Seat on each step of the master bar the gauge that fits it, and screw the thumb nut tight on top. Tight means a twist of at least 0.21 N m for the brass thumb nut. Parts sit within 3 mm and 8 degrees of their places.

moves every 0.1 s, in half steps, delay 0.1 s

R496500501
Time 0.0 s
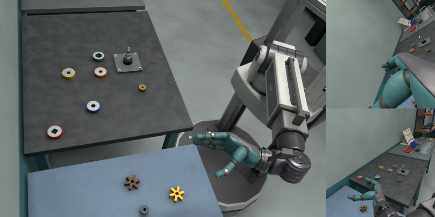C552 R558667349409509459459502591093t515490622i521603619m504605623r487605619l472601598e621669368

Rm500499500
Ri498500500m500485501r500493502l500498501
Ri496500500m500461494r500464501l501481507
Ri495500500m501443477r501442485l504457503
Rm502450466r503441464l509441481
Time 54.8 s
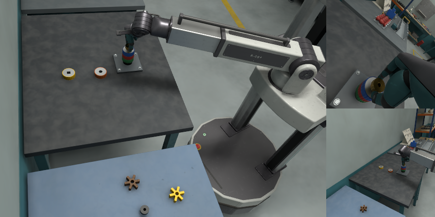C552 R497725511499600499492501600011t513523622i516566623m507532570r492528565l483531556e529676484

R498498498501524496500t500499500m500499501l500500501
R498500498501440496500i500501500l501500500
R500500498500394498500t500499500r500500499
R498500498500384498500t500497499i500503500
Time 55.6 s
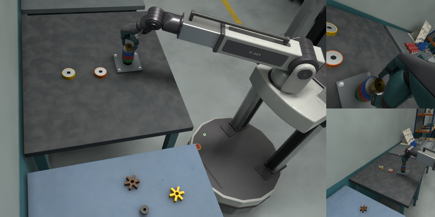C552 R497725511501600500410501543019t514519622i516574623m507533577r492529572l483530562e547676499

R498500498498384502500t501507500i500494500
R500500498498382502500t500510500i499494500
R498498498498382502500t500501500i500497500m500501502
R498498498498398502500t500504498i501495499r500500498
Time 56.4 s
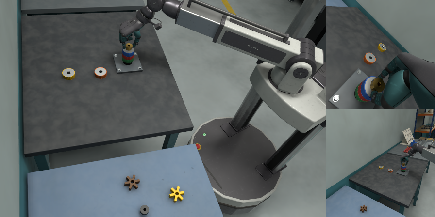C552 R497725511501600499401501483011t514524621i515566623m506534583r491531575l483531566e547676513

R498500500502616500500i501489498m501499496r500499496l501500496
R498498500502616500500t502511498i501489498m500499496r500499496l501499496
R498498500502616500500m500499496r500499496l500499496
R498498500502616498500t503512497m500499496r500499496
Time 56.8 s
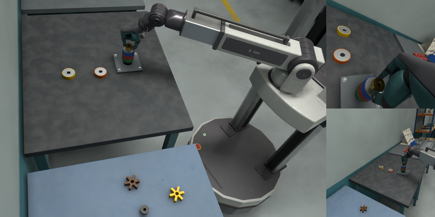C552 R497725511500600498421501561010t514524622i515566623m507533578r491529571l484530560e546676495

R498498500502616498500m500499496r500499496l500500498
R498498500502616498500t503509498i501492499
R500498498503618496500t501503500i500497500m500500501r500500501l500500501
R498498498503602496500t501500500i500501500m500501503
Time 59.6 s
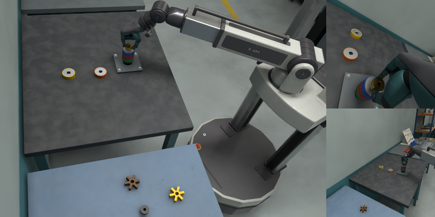C552 R497725511501600498410502543009t514525622i516567623m507532575r492528568l484530559e548676500

R498498500504618501500t503513496l500501499
R498498502504618501500m500500497r500500497l500501499
R498500502502618498500t503510498i501492499
R498500500502618498500t500504500i500498500m500500501r500499500
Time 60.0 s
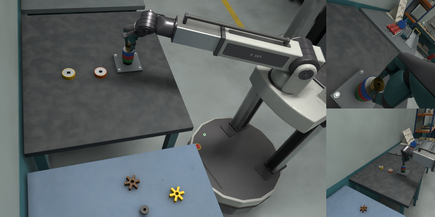C552 R497725511500600499472501596010t514524622i516566623m507532571r492528566l483531557e534676486

R498498500502602498500t500501500i500501500r500500501l500499501
R496500499502524498500t501500500i500501500
R496500499502440498500t501500500i500501500
R500500498500394498500t501500500i500502500
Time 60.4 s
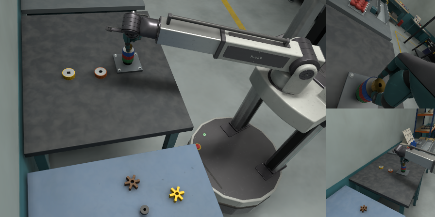C552 R497726511500600500492500600012t514522623i516568623m507532572r492528567l483530558e528676484

R500500498500384498500t500498499i500503500
R498500500500382500500t500498499
R498500498500382502500t500498499
R498498498500384502500t501500500i500502500m500501503r500500503l500501504
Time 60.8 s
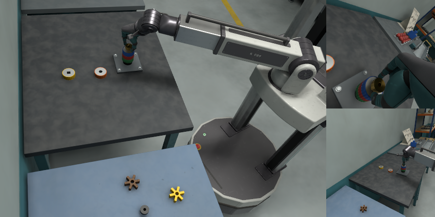C552 R497726511502600500421501561016t513520622i516570623m507532572r492528567l483530558e545677495

R498498498500384502500t501503500i499499500m499504514r499503511l499502513
R498498500500384502500t501506501i499496500
R498498500498384502500t501506500i500495499
R498498498498382502500t501501500i500496500m500501503
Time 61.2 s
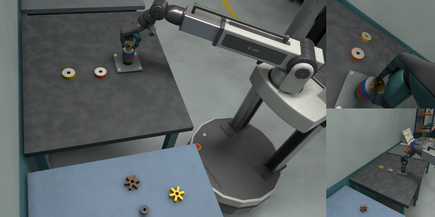C552 R497725511501600501401501483013t515523622i515568623m506536586r491531578l482532570e547676513

R498500498496398501500t501505498i501495499m501500500r500500499l501501500
R498500500498476502500t500510497i501491498m501498496r500499496l501500497
R498500500498560500500t500513497i502488498l502499496
R500498498498604500500m500498496r500499496l502499496
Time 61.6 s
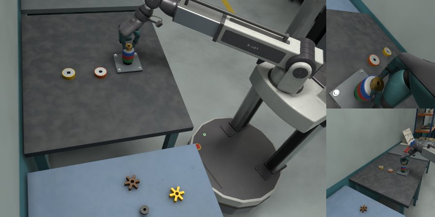C552 R497726511501600500407501463011t514524622i515566623m507535583r491530576l482531567e545677518

R498498500500614500500m500498496r500499496l502500496
R498500500502616500500t503511497m500498496r500499496l501499496
R498500498502616500500m500499496r500499496l501499496
R498498498504616501500m500499496r500499496l501499496
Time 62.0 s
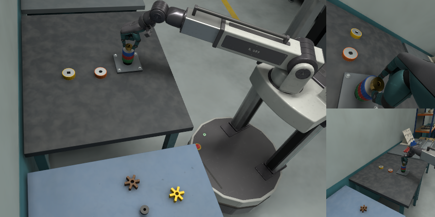C552 R497726511501600499410502543010t513525622i516566623m507533579r492529572l484530562e548677500

R498498500504618501500m500499496r500499496
R498498500504618501500t504512497m500499496r500499496l500500498
R498498500502618500500t503509498i500492499
R496498499502616498500t501503500i500498500m500500501r500501500l500500501
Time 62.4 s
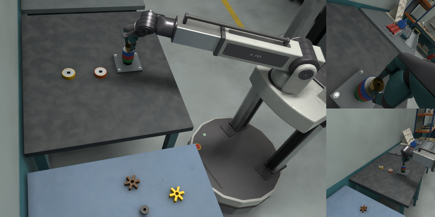C552 R498726511499600499472501596010t513524622i516566623m507532574r492528568l483530559e534677486

R496498497503602496500t500501500i500501500m500501503r500501502
R496498497503524496500t501500500
R496500499500440498500i500501500r500500501
R500500500500394498500t501499500i501501500
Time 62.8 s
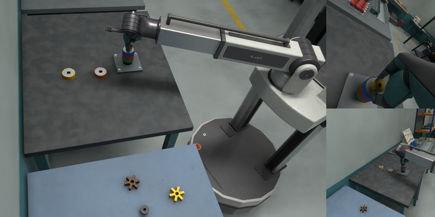C552 R497725511500600500492500600013t513522622i515567623m507533577r492529570l484530560e528676484

R500500498500384498500t500497499i501503500
R498500498500384500500t499497499i500503500
R498500498500384502500t500498500i500504500m500500502r500500501l500500502
R498500500500382502500t501501500i499503500m500501504r500501503
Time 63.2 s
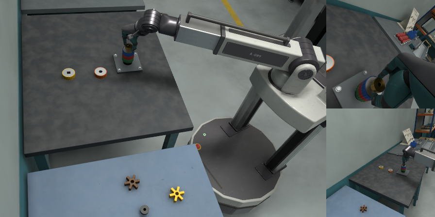C552 R497726511501600500421501561017t513519622i516571623m507533577r492529570l484530560e545677494

R498498500500382502500t502503501i499498500m499504509r499503507l499503511
R498498498498384502500t501506500i499495499
R498498498498384502500t501508500i500493499l499502507
R498500498498382500500t500505500r500500501
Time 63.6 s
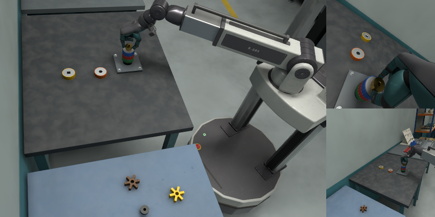C552 R497726510501600501401501483013t515524622i515568623m506536586r491532578l482532570e547676513

R498498498498390500500t500502499i500499500
R498498500496428501500t500506498i501495499m500499498r500499497l500500499
Rt501511496i502490498m500498496r500499496l501499496
R498500498498494500500t500512497i501489498m500498496r500499496l502499496
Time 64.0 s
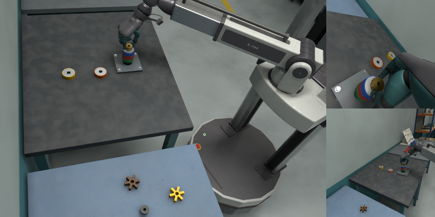C552 R497725511500600500423500436012t516525622i515567622m506536584r491531577l482532568e540676524

Rm500498496r500499496l502500496
R498500498500506500500m501498496r500499496l502500496
R498500500500546500500i502490498m501499496r500499496l501499496
R496502499500588498500m500499496r500499496l501499496
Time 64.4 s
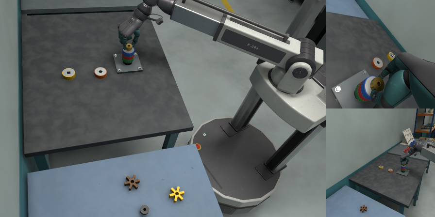C552 R497725511500600500416500446010t515525622i515567622m507534579r491530573l484531563e542676522

R498500498500612500500m500499496r500499496l500499496
R498500500502616500500m500499496r500499496
R498500500502616500500t502512497m500499496r500499496l500500498
R498500500504616501500t503511497m500499496r500500496l500501499
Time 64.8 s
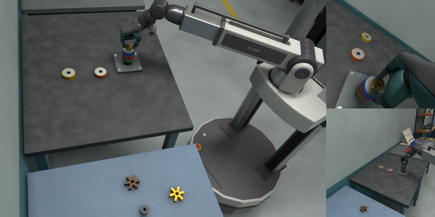C552 R497726511501600499403502524010t513525622i516566622m507533575r492529568l484530558e548676504

R498500500504616501500m500500496r500500496l500501499
R498500500504616501500
R498500500504616501500i500491498m500500498r500500496
R498498500502616498500t502509498i500494499m500500499r500500498
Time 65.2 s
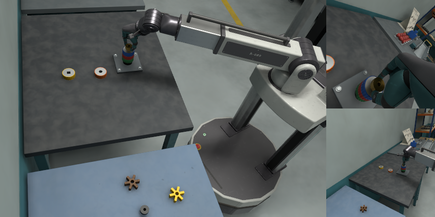C552 R497726511500600499452501588010t514524622i516566622m507532571r492529565l483531557e539677488

R498498500502618498500t501503500i500498500m500500501r500500499
R498500498502602498500t501500500i501500500m500500501r500500501
R496500499503524496500t501500500i501501500
R496500499501440496500t500499500
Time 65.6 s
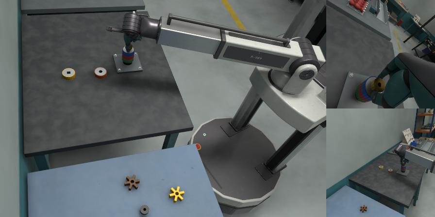C552 R497726511499600500508500600012t514523622i516568623m507532571r492529566l483531557e524676483

R500500498500394498500t500499500i500501500
R500500498500384500500
R498500498500382500500
R498500498500382500500
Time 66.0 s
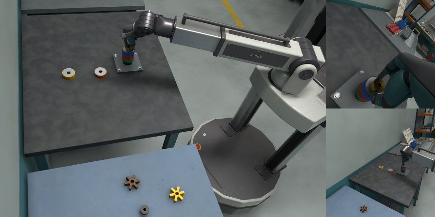C552 R497726511501600500435501576014t514522622i516568623m507532571r492529566l483531557e542677491

R498500498500384500500
R498498498498384502500t502503500i499503500m499504516r499503512l499502514
R498498498498384502500t502507500i499500500
R500498500498382502500t501503500
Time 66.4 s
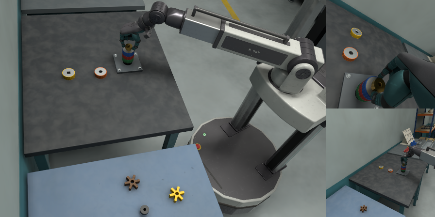C552 R497726510502600501400502504014t515523622i516570623m506535584r491531576l482532567e548677508

R498500500498382502500t500501499
R496498499498398502500t499500499i500498500
R496498499498474502500
R498500500498558500500i500498500
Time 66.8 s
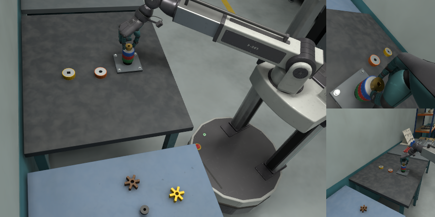C552 R496725511500600501414501448014t515522622i515568623m506536587r491532579l482533570e542676521

R500500498498604500500t500501500i500498500
R498500498500616502500t501503500i499500500
R498498498502616502500t501508498i501495499m500499498r501499497l501500499
R498498498502616500500t501512497i501490498m500498496r501499496l501499496
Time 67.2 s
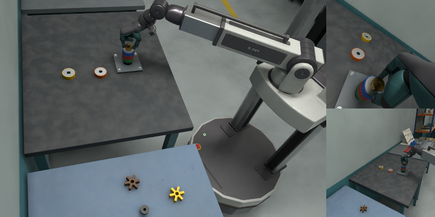C552 R497726511501600499403501524013t515524622i515567623m506536587r491532579l482533570e549677504

R498498500502616500500t501512497i501489498m500498496r500499496
R498498500504618501500t502512497m500498496r500499496l501499496
R498498500504618499500t503512497m501498496r500499496l501499496
R498498500502616498500t502509498i501493499m500499497l501500498
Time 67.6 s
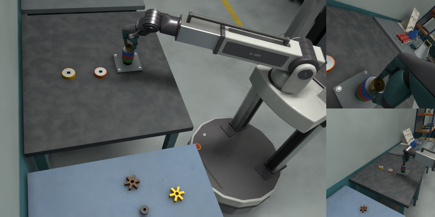C552 R497726511500600499452501588011t513524622i515566623m506534582r492530574l483531564e539677488

R498498500502616498500t501503500i500498500m500500501r500500501l500500501
R498498498502602498500t501500500i500501500m499501503r500501503
R498498500503524496500t501500500l499500502
R498500500501440496500t501499500i500501500m500501501
